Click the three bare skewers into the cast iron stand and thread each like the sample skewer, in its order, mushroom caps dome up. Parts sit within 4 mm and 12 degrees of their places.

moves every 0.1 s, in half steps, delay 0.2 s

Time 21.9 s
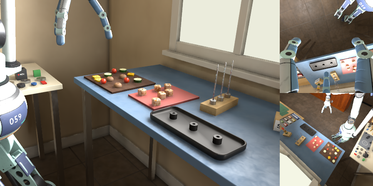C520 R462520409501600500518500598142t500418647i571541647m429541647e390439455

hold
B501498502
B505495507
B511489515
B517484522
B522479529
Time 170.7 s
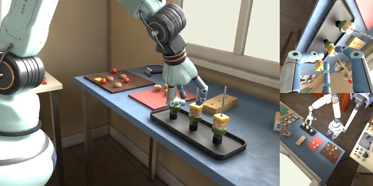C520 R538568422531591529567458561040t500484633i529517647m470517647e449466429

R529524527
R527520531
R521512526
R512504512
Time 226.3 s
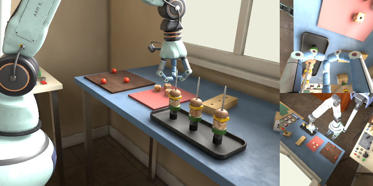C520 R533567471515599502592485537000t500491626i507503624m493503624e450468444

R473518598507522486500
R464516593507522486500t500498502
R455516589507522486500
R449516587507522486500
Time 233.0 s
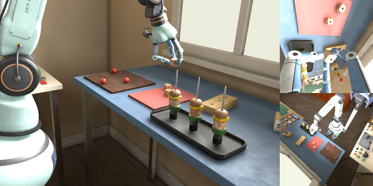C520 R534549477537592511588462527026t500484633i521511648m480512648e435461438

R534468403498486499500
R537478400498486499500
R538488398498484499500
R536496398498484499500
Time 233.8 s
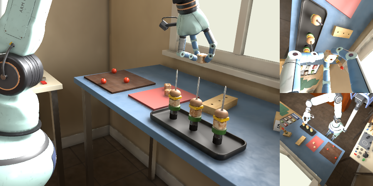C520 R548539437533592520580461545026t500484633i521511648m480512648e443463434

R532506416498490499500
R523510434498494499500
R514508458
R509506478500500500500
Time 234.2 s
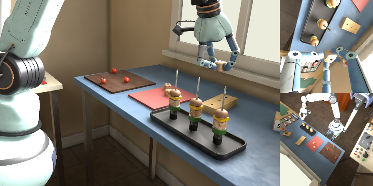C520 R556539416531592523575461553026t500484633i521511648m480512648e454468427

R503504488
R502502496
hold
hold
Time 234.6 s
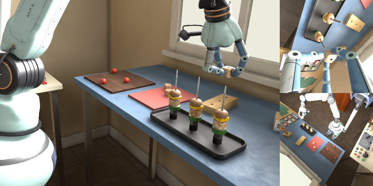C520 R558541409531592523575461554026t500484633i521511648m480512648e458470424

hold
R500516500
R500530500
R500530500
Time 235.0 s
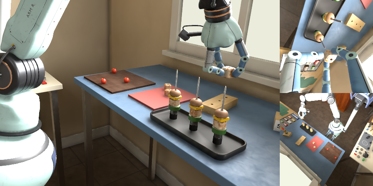C520 R558542409531592523575461554026t500484633i521511648m480512648e458470424

R500522500
R500520500
R500522500
R500526500
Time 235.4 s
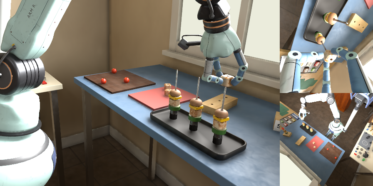C520 R558548409531592523575461554026t500484633i521511648m480512648e459471423

R500536500
R500552500
R500562500
R500554500
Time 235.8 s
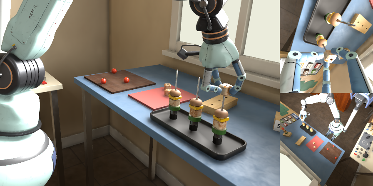C520 R558554409531592523575461554026t500484633i521511648m480512648e460472423

R500538500
R500520500
hold
hold
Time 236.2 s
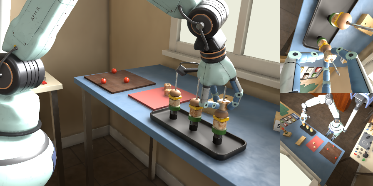C520 R558565409531592523575461554026t500484633i521511648m480512648e463474422

hold
Ri502501499m498501499
hold
Ri502502499m498502499
Ri503502500m497502500
Ri504503501m496503501
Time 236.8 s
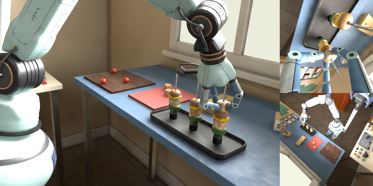C520 R558565409531592523575461554028t500484633i522512647m478512647e463474422

Ri504503501m496502501
Ri503502500m497502500
hold
Ri501501499
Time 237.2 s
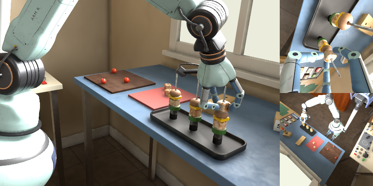C520 R558565409531592523575461554035t500484633i527515648m474515648e463474422

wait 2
R475488483m499500500
R451470472
R448442493500498500500
R461424526500496500500
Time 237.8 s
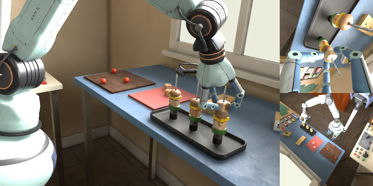C520 R556564408531592523575461554037t500484633i527516647m473516647e462473422

R473422556499496502500
R481428575499494502500
R482450591
R482472602500494500500
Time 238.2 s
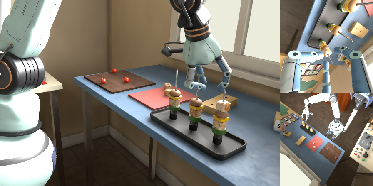C520 R547550412531592523574461556037t500484633i528516647m472516647e450466427

R481488608502494501500
R478496609502494501500
R479502608500494500500
R479510608
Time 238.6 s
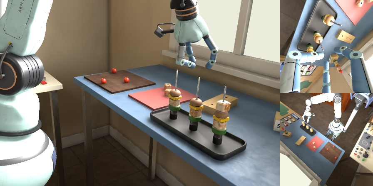C520 R543542434530592524571462559037t500484633i528516647m472516647e441463433

R480522606502494501500
R480534601502494501500
R482548596502494501500
R483560590502494501500
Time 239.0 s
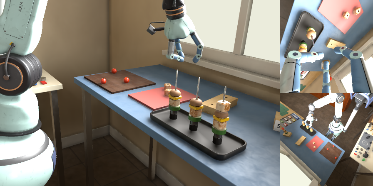C520 R538544458529592525569462562037t500484633i528516647m472516647e437462436

R484570583502494501500
R486576580
R485580577501496498500
R484576574501494498500
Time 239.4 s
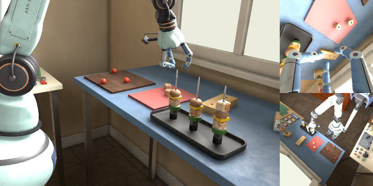C520 R534557478527593526567462564037t500484633i528516647m472516647e441463439

R486562566
R488544557502498501500
R490526539
R492512525
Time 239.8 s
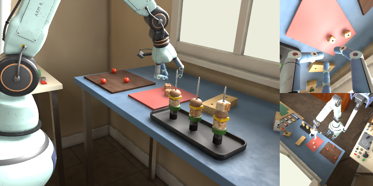C520 R531573494527593527565462566037t500484633i528516647m472516647e448467446

R497504512
hold
R500500500
hold
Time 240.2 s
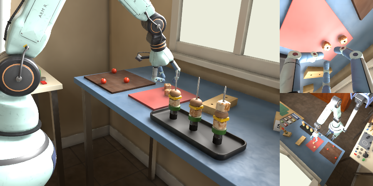C520 R529576500527592527565462566037t500484633i528516647m472516647e450469448

hold
R503520504500502500500
R505538507500504500500
R506546510500506500500
R507546508501508498500
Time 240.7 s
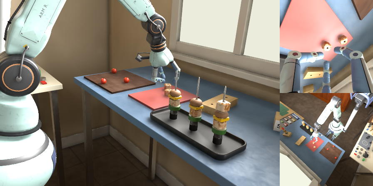C520 R530579501527592527565462565037t500484633i528516647m472516647e453470450

R506538505
R503530504
R501522503
R500516500
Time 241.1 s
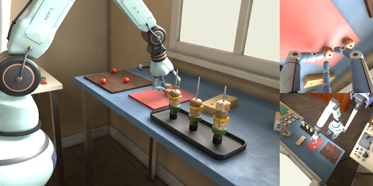C520 R531588503528592526568461563037t500484633i528516647m472516647e457474453

R500508500
hold
hold
hold
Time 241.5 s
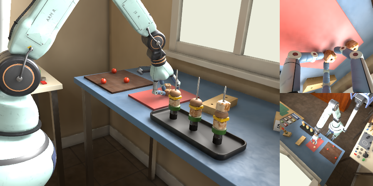C520 R531591503528592526567461563037t500484633i528516647m472516647e458475453

hold
Ri498499501m503498501
hold
Ri498499501m503498500
Ri497498500m504498499
Ri496498500m505498499
Ri496498500
Ri496498500m504498500
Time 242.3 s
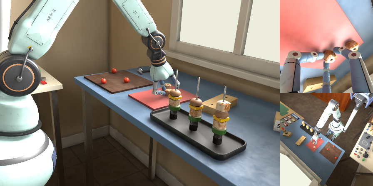C520 R531591503528592526567461563032t500484633i525514648m476514647e458475453

Ri496497499m504498499
Ri495497498m504497499
Ri494497498m504497499
Ri493498498m505498499
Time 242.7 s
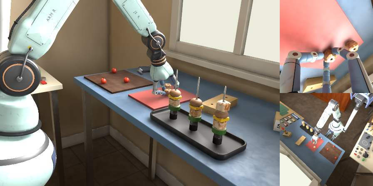C520 R531591503529592526567461563028t500484633i522512648m479512647e458475454

Ri493499498
R501496498i493500498m507499498
R500472496i492501498m508500498
R500444487500502500500
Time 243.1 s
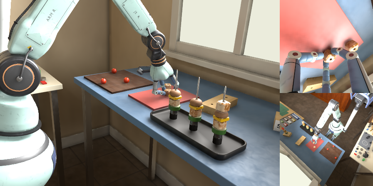C520 R531591503528592526567461563026t500484633i521511647m479511647e458474453

R499430460498504499500
R498426435498504499500
R498428421499504502500
R500430418499504502500
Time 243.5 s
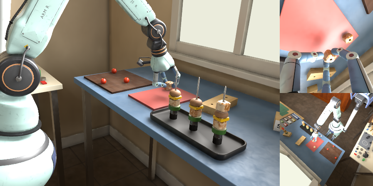C520 R531577494530592525569461561026t500484633i520512647m479512648e450468447

R500432418500504500500
R498430417500504500500
R498430417499504502500
R500430418497504501500
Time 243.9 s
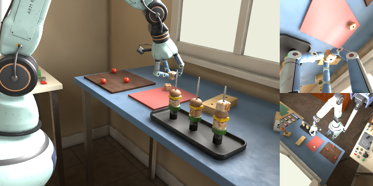C520 R531561476530592525570461559026t500484633i520512647m479512648e438463439

R500432418497504501500
R501432416500504500500
R511440412500504500500
R526452410497504501500
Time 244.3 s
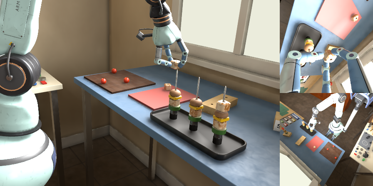C520 R530548460530592524572461558026t500484633i520512647m479512648e431460436

R545470411497504501500
R557490414499504502500
R550502424500504500500
R534508439
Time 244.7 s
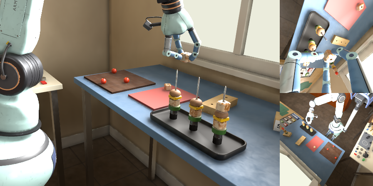C520 R539539439531592523574462555026t500484633i520512647m479512648e436461434

R517510460
R508508475
R503504488
hold
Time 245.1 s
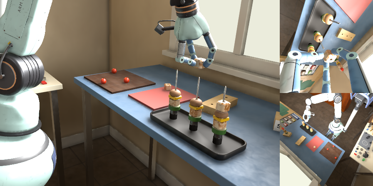C520 R544541429531592523574461555026t500484633i520512647m479512648e442463432

hold
hold
hold
R500516500
R500530500
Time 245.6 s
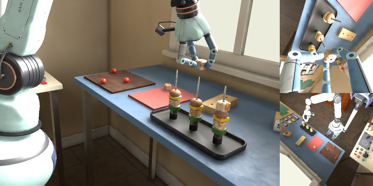C520 R544541428531592523574461555026t500484633i520512647m479512648e442463432

R500530500
R498522499
R500520500
R500520500
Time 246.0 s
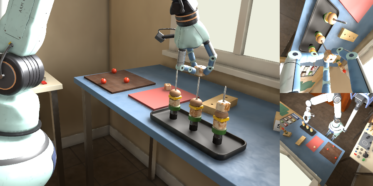C520 R544546428531592523574461555026t500484633i520512647m479512648e443463432

R500528500
R500536500
R500552500
R499562502
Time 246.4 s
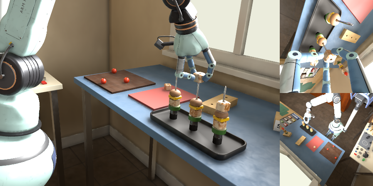C520 R544553428531592523574461555026t500484633i520512647m479512648e445464432

R500554500
R500536500
R498520499
hold
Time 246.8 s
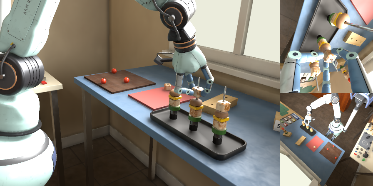C520 R544564428531592523574461555026t500484633i520512647m479512648e449466431

hold
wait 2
Ri503502500m497502500
hold
hold
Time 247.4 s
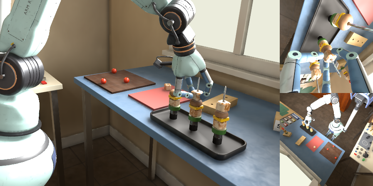C520 R544565428531592523574461555027t500484633i521513647m479512648e450466431

Ri502501499m498501499
Ri503501499m497502499
Ri503501500
Ri504502500m497502500
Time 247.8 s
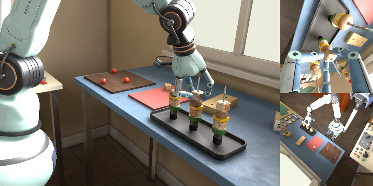C520 R544565428531592523574461555032t500484633i524514647m476514647e450466431

hold
Rm498501500
hold
hold
R477490484
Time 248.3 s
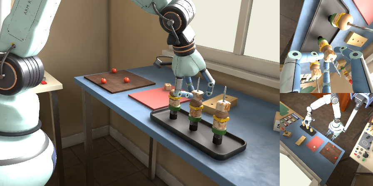C520 R544565428531592523574461555037t500484633i527516647m473516647e450466431

R452480475
R431478496500506500500
R420484528499512502500
R422492556499514502500
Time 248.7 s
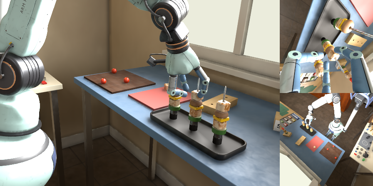C520 R535561426532592522575461553038t500484633i528516647m472516647e441463432

R427498573499514502500
R441502585500514500500
R456506594502516501500
R476512600501516503500
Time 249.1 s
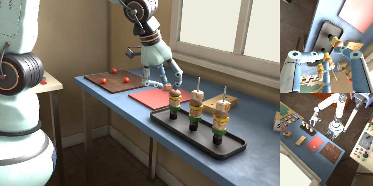C520 R519561441535592518581461545038t500484633i528516647m472516647e423459436

R495516602501516503500
R510520603502516501500
R519520603503516499500
R521520603500516500500
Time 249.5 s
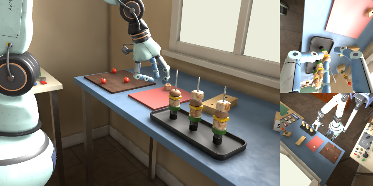C520 R517563460535593514585462536038t500484633i528516647m472516647e422459434

R521520603500516500500
R524520603503514499500
R522522602503514499500
R522522602502516501500
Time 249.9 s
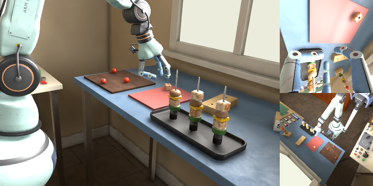C520 R521568482537592509589462525038t500484633i528516647m472516647e434461439

R522520602502516501500
R522520602503516499500
R519520598501514498500
R513518584501510498500
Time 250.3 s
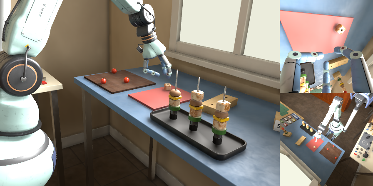C520 R526573507538593505592462513038t500484633i528516647m472516647e448469454

R506516565501506498500
R501510540
R498506523502500501500
R499502511
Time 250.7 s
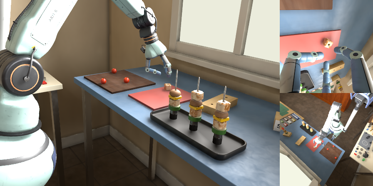C520 R528576522538592502592462508038t500484633i528516647m472516647e453475463

hold
hold
hold
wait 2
R505520498
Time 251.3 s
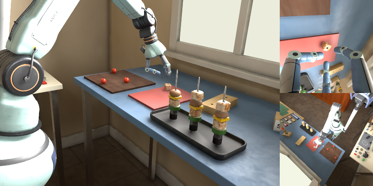C520 R528576524538592503592462508038t500484633i528516647m472516647e454476465

R510540498500498500500
R512548499
R510544498501498498500
R505538498
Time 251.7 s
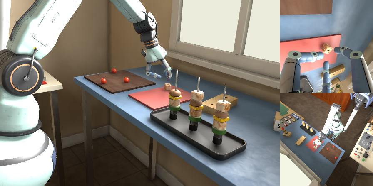C520 R529583523538593503592462508038t500484633i528516647m472516647e456479467

R503530499500498500500
R504522502
R504516502
hold
